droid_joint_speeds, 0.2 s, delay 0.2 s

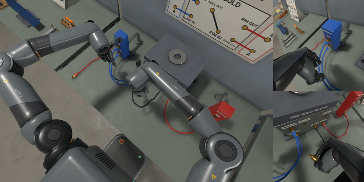R joints 96 21 -82 81 -88 81 -34, 451 179 188, -13 56 -82, 37 -73 -57, 11, tips 17 34 123, 25 63 124, 6 60 124, -14 43 56. L joints 66 101 -72 103 -95 75 -83, 500 391 189, -1 -36 -93, -27 -90 35, 31, tips 17 -23 124, 26 -70 125, 6 -71 125, -13 -41 67. Torso joints 715. Base. Camera 250 6 871, 27 21 -94, 62 -78 0

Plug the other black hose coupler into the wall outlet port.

[-0.23, 0.21, -0.03, 0.05, -0.11, -0.32, 0.71, 1.00, 0.000, 0.000, 0.000, 0.000, 0.000, 0.000, 0.000, 0.000, 0.000, 0.000, 0.000, 0.000, 0.00, 0.00, 0.00, 0.00, 0.00, 0.00, 0.00, 0.68, 0.000, 0.000, 0.000, 0.000, 0.000, 0.000, 0.000, 0.000, 0.000, 0.000, 0.000, 0.000, 0.000, 0.000, 0.000, 0.00]
